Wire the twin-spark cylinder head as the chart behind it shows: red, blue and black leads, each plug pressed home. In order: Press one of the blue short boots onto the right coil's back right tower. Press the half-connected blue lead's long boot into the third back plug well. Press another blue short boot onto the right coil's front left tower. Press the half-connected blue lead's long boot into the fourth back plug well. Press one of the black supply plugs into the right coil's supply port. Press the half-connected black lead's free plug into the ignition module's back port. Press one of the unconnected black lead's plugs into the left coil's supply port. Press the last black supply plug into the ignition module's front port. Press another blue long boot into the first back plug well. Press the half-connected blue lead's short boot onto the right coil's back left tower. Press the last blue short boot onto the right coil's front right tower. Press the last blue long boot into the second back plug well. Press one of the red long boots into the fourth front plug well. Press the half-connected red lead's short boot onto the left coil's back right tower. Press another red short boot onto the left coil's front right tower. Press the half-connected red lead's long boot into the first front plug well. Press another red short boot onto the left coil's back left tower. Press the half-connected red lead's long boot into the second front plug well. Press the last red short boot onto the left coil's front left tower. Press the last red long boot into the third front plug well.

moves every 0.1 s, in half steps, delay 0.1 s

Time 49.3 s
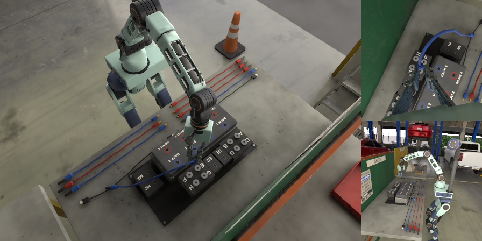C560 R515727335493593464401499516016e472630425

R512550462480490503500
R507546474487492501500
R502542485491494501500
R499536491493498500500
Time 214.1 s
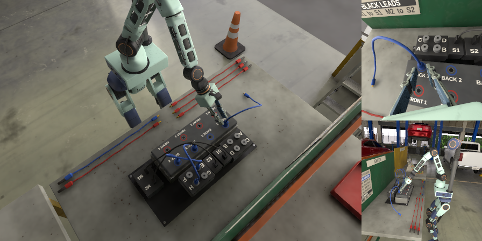C560 R546748395552581471452500412029e476620455

R473464517
R474468519
R480476517
R486484511
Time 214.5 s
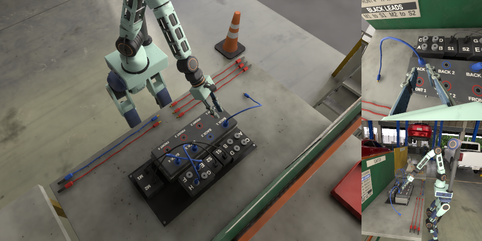C560 R541741398552581471452499412029e464615458

R492494505
hold
hold
R500500500
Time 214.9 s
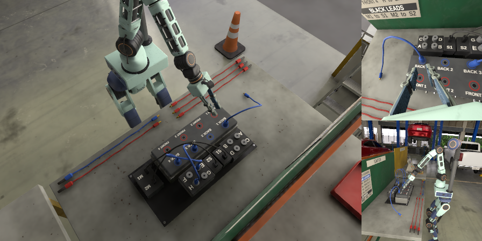C560 R538738400552581471452500412029e460614460

hold
hold
R505494511502502503503
R505488520504506507500
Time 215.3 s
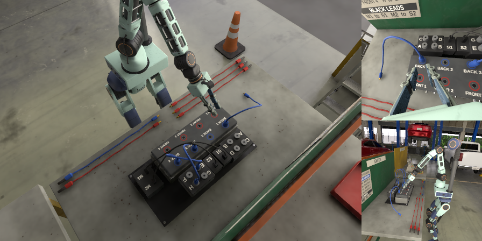C560 R538738400551581472452500412029e460614460

R506484525505506508500
R508484532507508512496e503498536
R510482539510510515500
R510478543511510517500
